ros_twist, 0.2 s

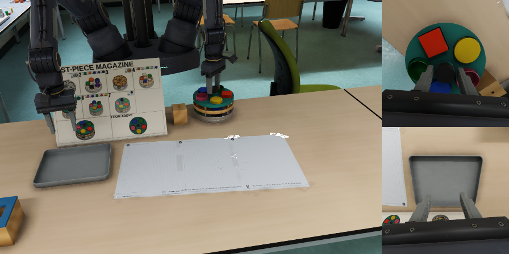R 553 -320 172, 0 0 -100, 1 -100 0, 55. L 305 245 118, 0 0 -100, 64 -77 0, 45. Base. Camera 1516 -111 722, -83 17 -53, 22 97 -3

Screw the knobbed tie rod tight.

right_twist: {linear: {x: 0.000, y: 0.000, z: 0.000}, angular: {x: 0.00, y: 0.00, z: 0.00}}
right_gripper: {position: 0.055}
left_twist: {linear: {x: 0.000, y: 0.000, z: 0.000}, angular: {x: 0.01, y: 0.01, z: 1.82}}
left_gripper: {position: 0.045}
cmd_vel: {linear: {x: 0.000, y: 0.000}, angular: {z: 0.00}}
